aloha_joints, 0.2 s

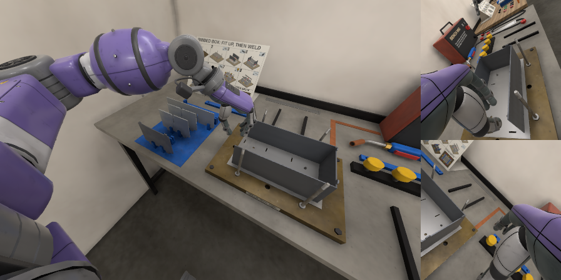R joints 106 67 -46 118 80 -87 29, 490 -251 251, 0 0 -100, 95 30 0, 72, tips 15 -12 123, 16 105 124, 6 44 74, -10 40 66. L joints 115 65 -77 119 99 -57 -11, 467 136 163, 4 -7 -100, -45 89 -9, 21, tips 15 -29 124, 21 -65 125, 4 -65 125, -13 -65 121. Torso joints 375. Base. Camera 172 42 434, 60 36 -71, 52 -85 0
[2.010, 1.133, -1.347, 2.076, 1.732, -0.991, -0.197, 0.22, 0.015, -0.029, 0.124, 0.021, -0.065, 0.125, 0.004, -0.065, 0.125, -0.013, -0.065, 0.121, 1.849, 1.175, -0.806, 2.061, 1.404, -1.527, 0.510, 0.75, 0.015, -0.012, 0.123, 0.016, 0.105, 0.124, 0.006, 0.044, 0.074, -0.010, 0.040, 0.066, 0.375, 0.000, 0.000, 0.000]

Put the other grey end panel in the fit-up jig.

[1.986, 1.324, -1.324, 2.161, 1.704, -0.981, -0.130, 0.22, 0.015, -0.029, 0.124, 0.021, -0.065, 0.125, 0.004, -0.065, 0.125, -0.012, -0.065, 0.122, 1.851, 1.174, -0.806, 2.061, 1.403, -1.528, 0.510, 0.74, 0.016, -0.011, 0.123, 0.016, 0.105, 0.124, 0.006, 0.044, 0.074, -0.010, 0.040, 0.066, 0.375, 0.000, 0.000, 0.000]
